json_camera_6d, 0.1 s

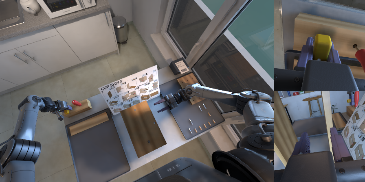R 136 108 771, -92 38 -13, -40 -86 30, 43. L -510 136 870, 4 28 96, 91 -41 8, 26. Base. Camera 965, 0 -33 -94
{"right": {"position": [0.136, 0.108, 0.771], "rotation": [0.002, -0.328, -0.945, -0.402, -0.865, 0.300], "gripper": 0.043}, "left": {"position": [-0.510, 0.136, 0.870], "rotation": [-0.413, -0.871, 0.267, 0.910, -0.406, 0.083], "gripper": 0.026}, "base": [0.000, 0.000, 0.000]}

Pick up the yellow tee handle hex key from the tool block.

{"right": {"position": [0.136, 0.108, 0.771], "rotation": [0.001, -0.328, -0.945, -0.402, -0.865, 0.300], "gripper": 0.043}, "left": {"position": [-0.509, 0.136, 0.869], "rotation": [-0.413, -0.868, 0.274, 0.910, -0.406, 0.086], "gripper": 0.000}, "base": [0.000, 0.000, 0.000]}
